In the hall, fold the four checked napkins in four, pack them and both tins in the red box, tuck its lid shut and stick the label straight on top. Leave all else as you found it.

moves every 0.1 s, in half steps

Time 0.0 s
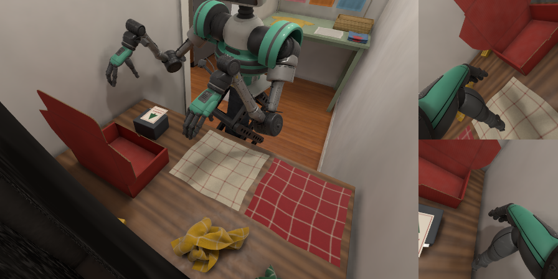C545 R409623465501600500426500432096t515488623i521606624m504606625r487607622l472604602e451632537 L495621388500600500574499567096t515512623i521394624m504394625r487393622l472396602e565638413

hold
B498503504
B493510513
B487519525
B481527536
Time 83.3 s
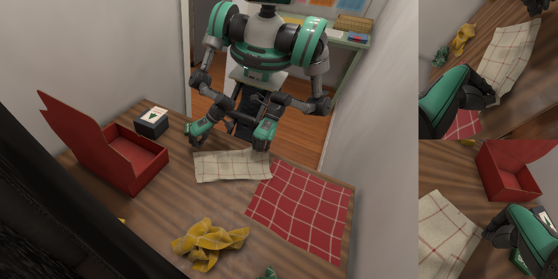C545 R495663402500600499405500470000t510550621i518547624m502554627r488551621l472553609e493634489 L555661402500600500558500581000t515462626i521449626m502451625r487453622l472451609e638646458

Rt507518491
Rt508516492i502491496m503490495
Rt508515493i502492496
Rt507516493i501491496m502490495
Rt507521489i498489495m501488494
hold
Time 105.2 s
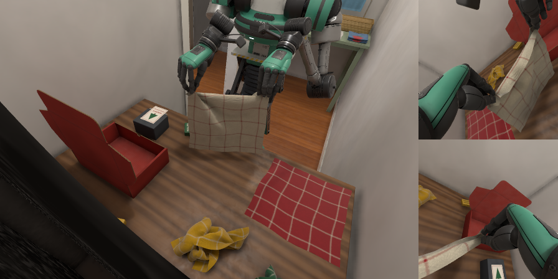C545 R489593400485598485430479432000t514537626i521550626m503550626r487547622l472549609e497601491 L546593399488598483559521578000t515462626i521449626m502451626r487453622l472451609e622612444

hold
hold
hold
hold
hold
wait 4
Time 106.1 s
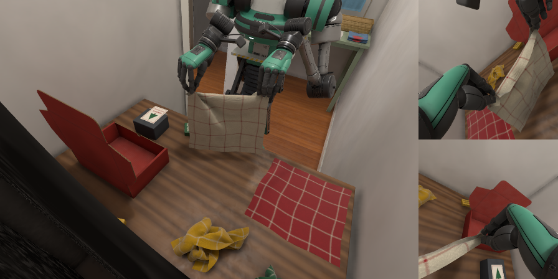C545 R489593400485598485430479432000t514537626i521550626m503550626r487547622l472549609e497601491 L546593399488598483559521578000t515462626i521449626m502451626r487453622l472451609e622612444

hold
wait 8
R496500515503498498500e482500510 L497502514503506498500
R490502528504496495500e466498518 L495504528507514495500
R487502533505494494500e457496522 L492504534507516495500
R486504536507494493500e457494522 L492504534508516494500
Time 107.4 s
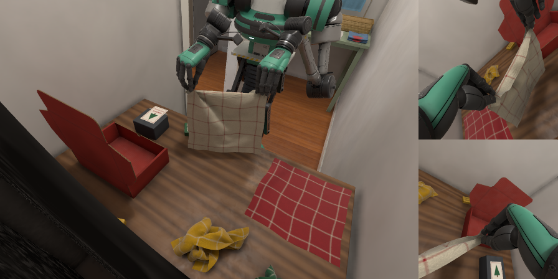C545 R487593405488599488431483429000t514537626i521550626m503550626r487547622l472549609e491601494 L545593404489599487565517574000t515462626i521449626m502451626r487453622l472451609e621612444

R488504535507494493500e457492522 L492506534507516493500
R488504532507494493500e460492523 L494504533507518493500
R488504532508494494500e471496522 L494504533507518493500
R489504530508494494500 L493504529505514494500
R493510512503492498500 L495510511
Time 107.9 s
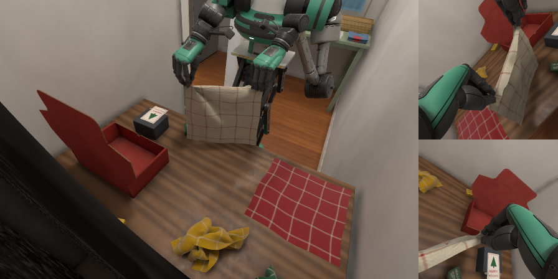C545 R484595414494600494435491425000t514537626i521550626m503550626r487547622l472549609e482600500 L543595413494600494576509565000t515462626i521449626m502451626r487453622l472451609e619612443

R496518491498492501500 L499518491499498503500
R500520478497492502500 L502520479496492505500
R500520476495492503500 L502520474496492505500
R501520477493492505500 L502520474496492505500
R500520478493492505500 L500520476496492505500
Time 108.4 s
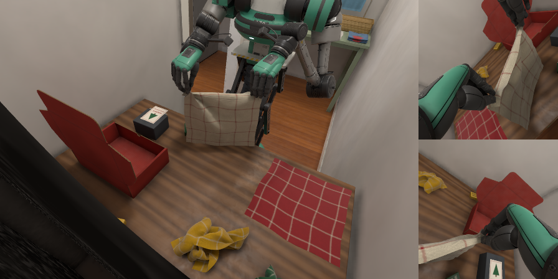C545 R484600409493599490441488420000t514537626i521550626m503550626r487547622l472549609e482601502 L543600408491599492572512568000t515462626i521449626m502451626r487453622l472451609e623613447

R499522474495492503500 L502522474495492503500
R498526470495490503500 L501526470493492505500
R501528466495490503500 L501528466493494505500
R500526464493490505500 L501526466496494505500
R498526465493490505500 L501526466496492505500
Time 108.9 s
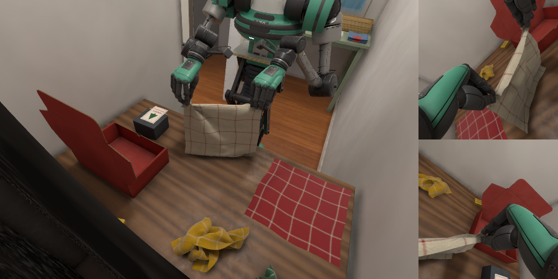C545 R484607400490598485448482416000t514537626i521550626m503550626r487547622l472549609e483602503 L543607400488598487567518572000t515462626i521449626m502451626r487453622l472451609e627614450

R499528467493488505500 L501526466493492505500
R499528467492488503500 L501528466493494505500
R499526467494490502500 L501526466495494503500
R499526467495490503500 L502528464495492503500
R499526467493490505500 L502528464493492505500
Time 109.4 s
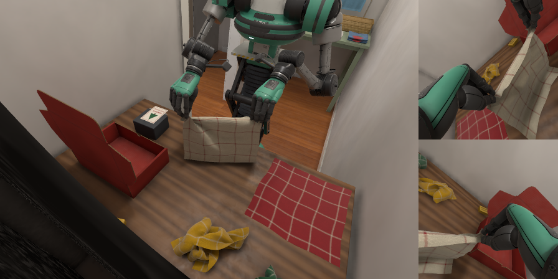C545 R484614391489597479457477413000t514537626i521550626m503550626r487547622l472549609e484602502 L543614390485597482562524575000t515462626i521449626m502451626r487453622l472451609e629615453

R499528467492490503500 L502528467493494505500
R499526467492490503500 L502526467495494503500
R498526465492488503500 L501526466495492503500
R498526465494488502500 L501526466493492505500
R496528466494490502500 L501526466493492505500
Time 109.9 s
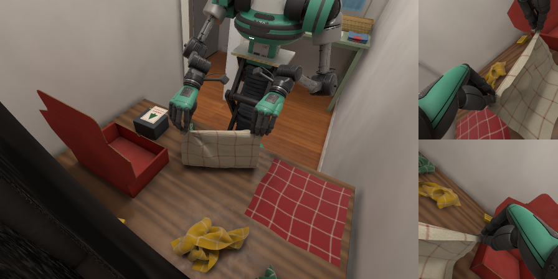C545 R484621382490596473467471410000t514537626i521550626m503550626r487547622l472549609e486602499 L542621381483596476556529577000t515462626i521449626m502451626r487453622l472451609e630616455

R499526467492490503500e490488490 L501526466495492503500
R499526467492490503500e482480488 L501526466495494503500
R496526466494490502500 L501526466493494505500
R496524466494490502500 L501524466493494505500
R498522465494492502500 L501524463495496503500
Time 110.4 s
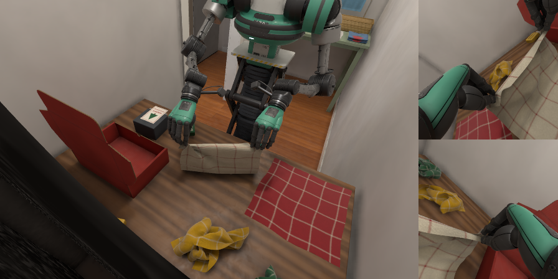C545 R484628373491594467475466409000t514537626i521550626m503550626r487547622l472549609e485598495 L542628372481594471550535579000t515462626i521449626m502451626r487453622l472451609e628617455

R497520463494494502500 L501520463495498503500
R498520462494494502500 L501520463495498503500
R498520462494494502500 L501520463494498502500
R498520465494492502500 L501520463494498502500
R498520465494492502500 L500520464495498503500
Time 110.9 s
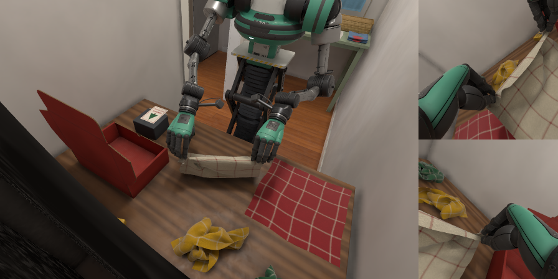C545 R484634362492592462481461410000t514537626i521550626m503549626r487547622l472549609e489594488 L542634362479592466548539578000t515462626i521449626m502451626r487453622l472451609e626616453

R497522463494494502500 L500518464495498503500
R498522462493494500500 L501518463493498505500
R501518466494494502500 L502518464495498503500
R498510480 L501512477497498502500
hold
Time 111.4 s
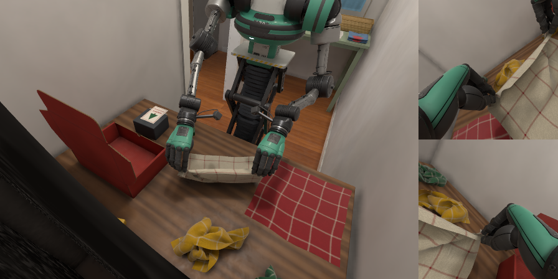C545 R484639354493590457486457411000t514537626i521550626m503549626r487547622l472549609e496585477 L542639353477590463546544577000t515462626i521449626m502451626r487453622l472451609e623615450

R496498501498500501500 L500498500
hold
R498500501
hold
R501500502502502499500 L501500502
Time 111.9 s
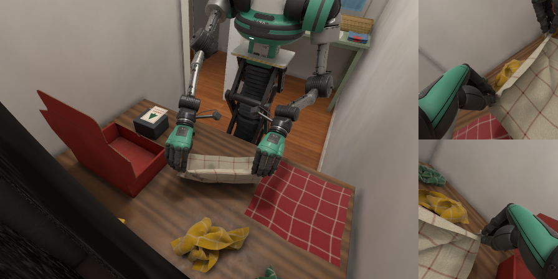C545 R483639354493590457487456411000t514537626i521550626m503549626r487547622l472549609e497585477 L542639353477590462546544577000t515462626i521449626m502451626r487453622l472451609e623615450

R502500511506508498500e488508511 L502500511505500497500
R502500520511516498500e482514517 L505498521510502493500
R504500527513520498500 L505498525512502492500
R505498525515520497500 L505500525513502491500
R504500524514520495500 L505500525513502491500
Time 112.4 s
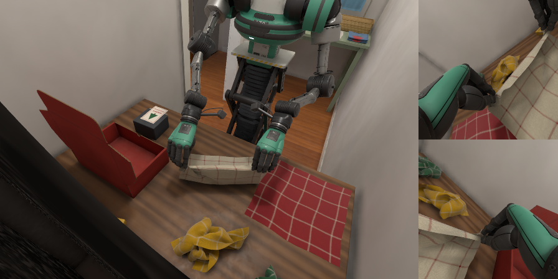C545 R484639359490594466474465410000t514537626i521550626m503549626r487547622l472549609e494588481 L543639358482594470549535580000t515462626i521449626m502451626r487453622l472451609e625615450

R503498522514520495500 L504498524513504494500
R503500525514520495500 L504500524513504494500
R504500524514520495500 L505502525512502492500
R501508523511518495500 L503508525512502492500
R500514522511516495500 L501514523512504492500
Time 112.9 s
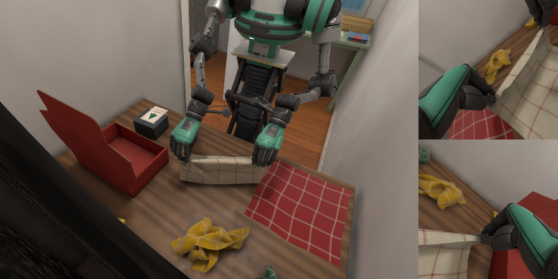C545 R485640365490597479456477413000t514537626i521550626m503549626r487547622l472549609e495590482 L544640365487597480553524582000t515462626i521449626m502451626r487453622l472451609e626614450

R499520523511516495500 L499518520510504493500
R500518522511516495500 L499518520508502494500
R499518523508516494500 L499518523510502493500
R500516522508516494500 L500516524510504493500
R499518523510516493500e496496498 L501518523510504493500
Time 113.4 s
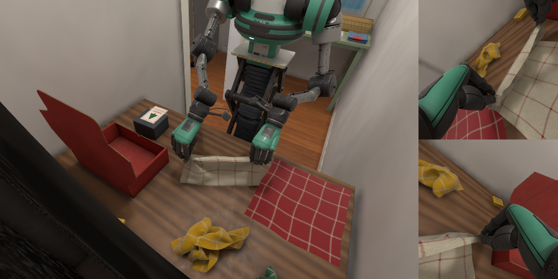C545 R485645372493599489443487419000t514537626i521550626m503549626r487547622l472549609e496592482 L544645371492599489556513582000t515462626i521449626m502451626r487453622l472451609e626614450

R500518522510514493500e492492496 L500518522510504493500
R498518521508516494500e496496498 L500518522510502493500
R498518521508516494500 L499518523508502494500
R499518523510516493500 L499520523508504494500
R498516521509514492500 L499516520508504494500
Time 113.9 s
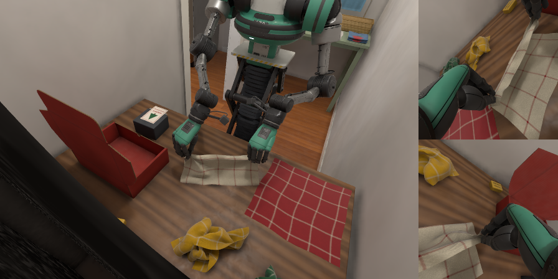C545 R485650378498600498431497428000t514537626i521550626m503550626r487547622l472549609e496591482 L544650377498600497559503581000t515462626i521449626m502451626r487453622l472451609e626615450

R499510513 L501508512
hold
hold
hold
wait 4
R503506508500506500500 L505508507
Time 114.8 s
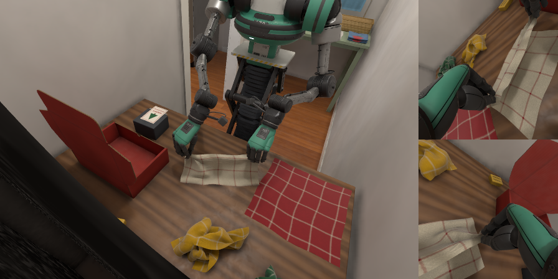C545 R485651380500600500429500430000t514537626i521550626m503550626r487547622l472549609e496591482 L545651379499600500560501580000t515462626i521449626m502451626r487453622l472451609e625615451

R504514517500512500500 L506516513
R506520520500514500500 L506518515
R506520520500514500500 L506518515
R505518518500514500500 L506518515
R505518518500514500500 L506518515
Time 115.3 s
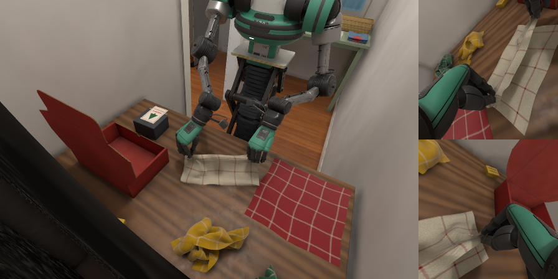C545 R486656384500600500421500439000t514537626i521550626m503550626r487547622l472549609e497595484 L546656382499600499560501580000t515462626i521449626m502451626r487453622l472451609e628616454

R506518520501514502500 L506518515
R506518520501514502500 L506518515
R506518520500512500500 L506518515
R508518519500512500500 L506518515
R505518518500514500500 L506518515
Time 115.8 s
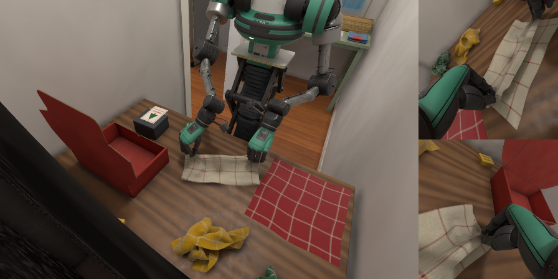C545 R488661389500600500414500449000t514537626i521550626m503550626r487547622l472549609e499598486 L547661386499600499560501580000t515462626i521449626m502451626r487453622l472451609e630617457

R505518518500514500500e499504503 L506518515
R506518520500514500500e497502502 L506518515
R505518518500514500500e499502503 L506520515
R502520518500512500500e504502502 L503520515
R501522516500512500500e506504501 L501522516
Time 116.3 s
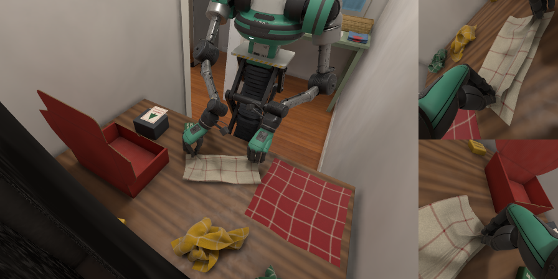C545 R489666394500600500408500460000t514537626i521550626m503550626r487547622l472549609e499599487 L549666390499600499560501580000t515462626i521449626m502451626r487453622l472451609e632618461

R500520514500512500500e506502498 L500522514
R500518514500512500500e503502498 L501520512
R500510507 L500512507
R499504503
L501500502
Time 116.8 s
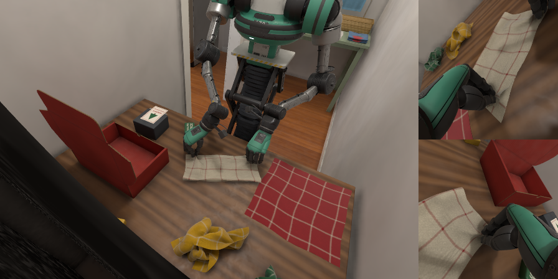C545 R489670397500600499406499467000t514537626i521550626m503550626r487547622l472549609e500599487 L549670393499600499560501580000t515462626i521449626m502451626r487453622l472451609e632618463

hold
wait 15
R500502500t502515495i500494498m501496498r500501500l500501500 L500502500t504462482i498520491m503509495r500499500
R500504500t501506497i500505501m501505499r500508500l498508502 L500504500t502477490i499508496m502500497r499492501l498493501
Rt501491499i500515502m501516500r499519502l497518502 Lt500501497i500489501m500486500r499485501l498483501
Rt500483499i500522500m501519500r500527501l500522500 Lt499516499i500481500m499483500r499478500l499479500
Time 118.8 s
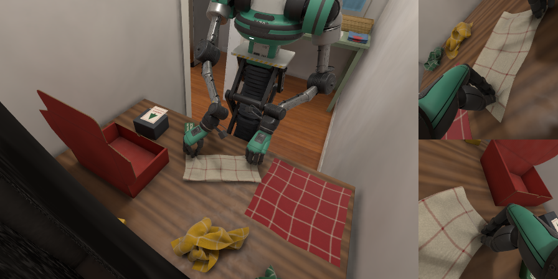C545 R489670396500600500406499467003t515537625i521553626m504556626r487556622l470558611e501599487 L549670393499600500560501580000t516460624i521446626m505445625r487445623l471443610e632618463

Rt500481500i500520500m500518500r501518500 Lt499520500i500482500m499482500r501484499l501486499
Rt500489499i500513498r501509498l502508499 L500500500t500515501i500488499r501490499l501492499
Ri500506498r500503499l502506499 Lt500505500i500496499m500495499l502496500
Ri500502499
Ll501499500
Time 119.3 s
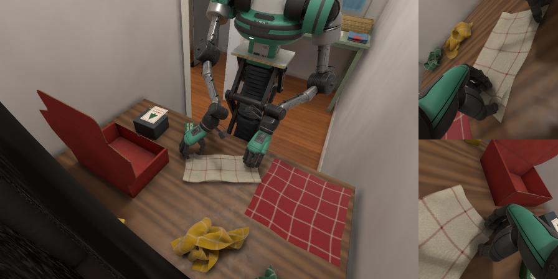C545 R489670396500600499406499467040t515519624i521574625m504574626r487575622l473576609e501599487 L549671393499600500560501580035t515478624i521429625m504428625r487428622l472426610e632618463

Rt500500501
hold
hold
R500488500t500502500i500499500m500499500r500496500l500496500e490496500 L500488500
R498476501t500508498i500496499m500497499r500493500l500493500 L501476502
R498472501t500503500i500498500r500498500l500498500 L501470502
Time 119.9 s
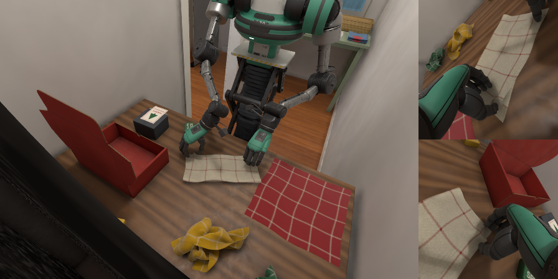C545 R489667396499600499406499467034t515523624i521572625m504572625r487570622l473572609e499599488 L549667393499600499560501580035t515478624i521429625m504428625r487428622l473426609e632618463

R499474503t500506499i500497500r500497500l500496500 L500470500
R501472502t501512497i500494499m500496499r500497500 L500470500
R501468502t500498500i500499500m500500501r500502500l500502500 L499466496502502499500
R502446511502492499500i500502501m500501501 L493446483502516499500
R505424521502484499500i500503501l500503500 L487422467500530500500
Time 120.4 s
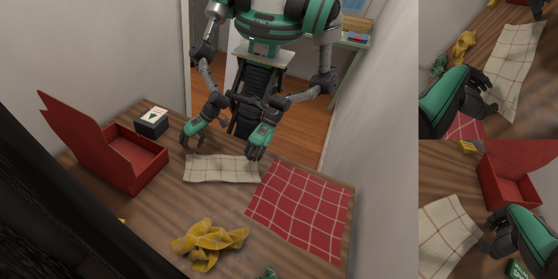C545 R490656398500600500407500463032t515524624i521571626m504571626r487572622l473574609e495599490 L548656391500600500565500576035t515478624i521429625m504428625r487428622l473426609e633617459

R505412528500482500500e448500533 L484408460500536500500
R505410528500482500500e450494530 L484408460500536500500
R506410530500480500500e455490523 L486408459500536500500
R506410530503480501500 L486408459500538500500
R506408527503480501500 L486408459500538500500
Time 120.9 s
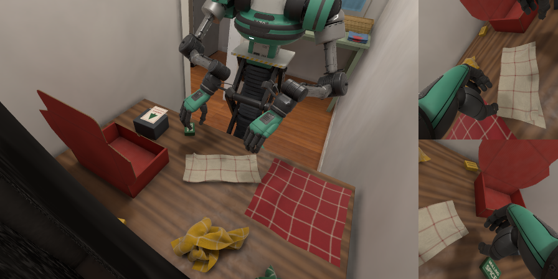C545 R491633406499600499415499448034t515522624i521571626m504571626r487572622l473574609e482598498 L544632380500600500587500549035t515478624i521429625m504428625r487428622l473426609e631608441

R506408527502482499500 L486410459500536500500
R506410530502482499500 L486410459500536500500
R505416528502482499500 L487414463501534502500
R504444517500488500500 L491444477501522502500
hold
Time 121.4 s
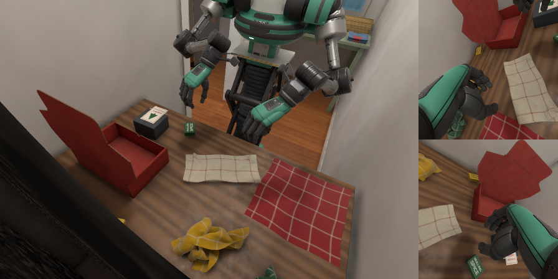C545 R492614412500600499422499437034t515522624i521571626m504571626r487572622l473574609e476594500 L541614371500600500597500525035t515478624i521429625m504428625r487428622l473426609e623597426

hold
hold
L500500500
hold
R500508500e504514499 L500508500e502508499
R500522500e513538498 L500524500e504520495
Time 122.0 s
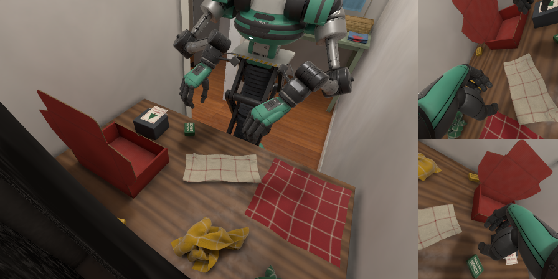C545 R493614412500600499422499437034t515522624i521571626m504571626r487572622l473574609e476595500 L541614371499600500597501525035t515478624i521429625m504428625r487428622l473426609e623598426

R500540500502500499500e520564498 L500540500e505536494
R499548498e523574499 L500548500e505544494
R500558500e526576502 L500556500e507548495
R500552500e520568501 L500552500e505546497
R500542500e515560497 L500542500500500500500e503542493
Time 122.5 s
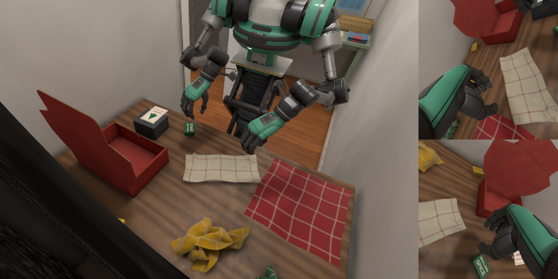C545 R493628412500600500423501437034t515522624i521571626m504571626r487572622l473574609e482613500 L541628371500600500597500525035t515478624i521429625m504428625r487428622l473426609e625609425

R498536501e512556497 L500536500e502540492
R501538502e512556497 L500538500e503542493
R500540500e514556495 L500540500e504542492
R500540500e515558494 L500540500e504542492
R500540500e518560495 L500540500e504542492
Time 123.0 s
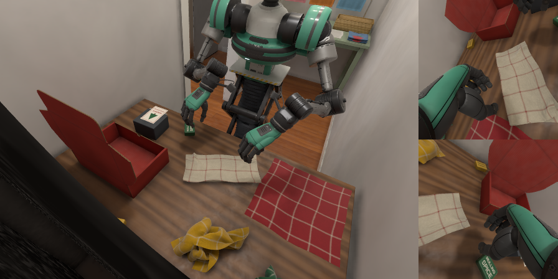C545 R492639412500600500422500437034t515522624i521571626m504571626r487572622l473574609e485628500 L541639371500600500597500525035t515478624i521429625m504428625r487428622l473426609e626620423

R501536502e520560494 L500534500e505540489
R500526500e521558488 L501524502e505538487
Re522540490 Le505522489
R500500500 L500500500
hold
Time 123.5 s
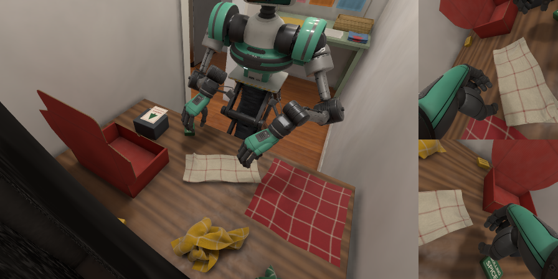C545 R492644411500600500423500437034t515522624i521571626m504571626r487572622l473574609e490640497 L541644371500600500597500525035t515478624i521429625m504428625r487428622l473426609e627627421

hold
hold
R515516490501504502500i500498500m500498500r500498500l500499500 L483516500500514500500t500498500r500501500l500501500
R531528479499508503500t500502500m500499500l500498500 L467530498500526500500t500497499r500502500l500502500
R541534472498510501500t501508499i500495499m500497499 L462534497500532500500t501489498i500505500m500502500
